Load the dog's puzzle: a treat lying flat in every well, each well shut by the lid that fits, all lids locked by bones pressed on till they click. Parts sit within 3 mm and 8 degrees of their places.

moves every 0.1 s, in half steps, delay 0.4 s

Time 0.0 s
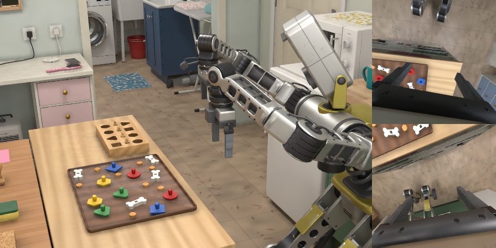C521 R516651684500600500475500597110e549628740 L522651585500600500525500403110e570628542

hold
R500496500 L500496500
R500486500e500486500 L500486500e500486500
R500472500e500470500 L500472500e500470500
R500460500e500460500 L500460500e500460500
R500452500e500456498 L500450500e500456502
R500450500e500456498 L500450500e500456502
R500454500e500458498 L500454500e500456502
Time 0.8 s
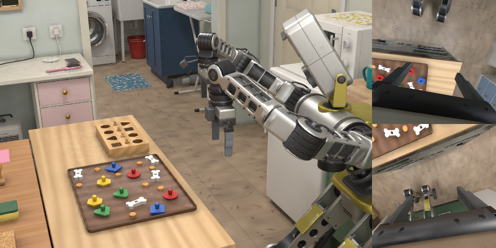C521 R516648684500600500475500597110e549627740 L522648585500600500525500403110e570626542

R500462500e500460500 L500462500e500460500
R500462500e500460500 L500464500e500462500
R500462500e500462500 L500462500e500462500
R500462500e500462500 L500460500e500462500
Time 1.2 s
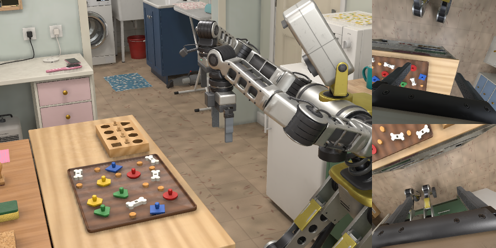C521 R516638684500600500475500597110e549618739 L522638585500600500525500403110e570617543

R500462500e500462500 L500462500e500462500
R500464500e500464500 L500464500e500462500
R500464500e500464500 L500466500e500464500
R500466500e500464500 L500466500e500464500
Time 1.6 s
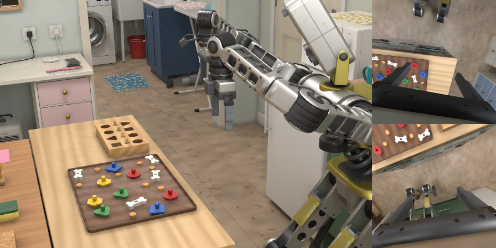C521 R516629684500600500475500597110e549609739 L522629585500600500525500403110e570608543

R500466500e500464502 L500466500e500466498
R500474500e500466504 L500472500e500468496
R500486500e500480504 L500486500e500480496
hold
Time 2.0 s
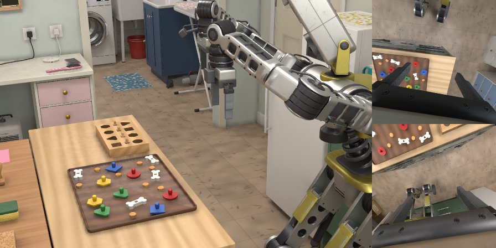C521 R516621684500600500475500597110e549601739 L522621585500600500525500403110e570600543

hold
hold
hold
hold
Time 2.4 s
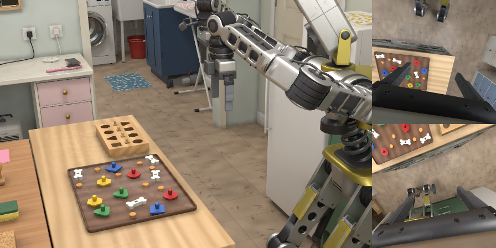C521 R516617684500600500475500597110e549594740 L522617585500600500524500403110e570594542

B500500498
R500500500 B500500492
B500500485
B500500478
R500500502 B501500471
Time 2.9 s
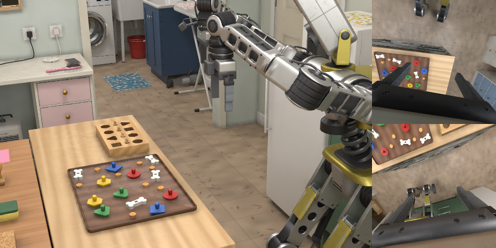C521 R516617684500600500475500597110e549594740 L522617585500600500525500403110e570594542

L500500502 B501500464
L498500502 B501500457
B500500451
B500500446
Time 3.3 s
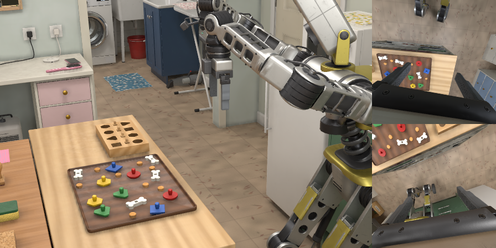C521 R518617689500600500479500598110e553594743 L520617590500600500521500402110e566594545

B501500441
R501500502 B501500436
B501500431
L501500502 B501500427
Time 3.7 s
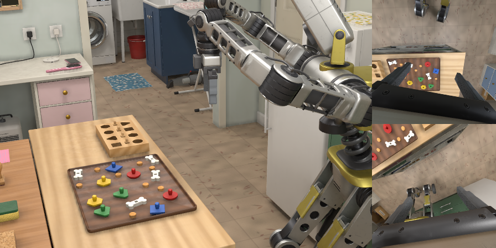C521 R523617700500600500490500599110e566594751 L514617601500600500510500401110e554594553

B501500424
B501500421
B501500419
B501500418
